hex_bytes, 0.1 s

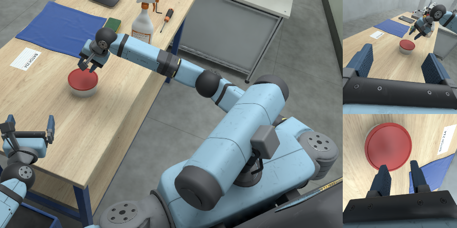R -188 882 858, -45 89 8, -88 -45 15, 39. L -270 746 480, -9 7 99, 100 -1 9, 94. Camera 1926, 13 79 59, 99 -16 0

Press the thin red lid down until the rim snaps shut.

7D67C97697FC7F8800416800801801800800800000
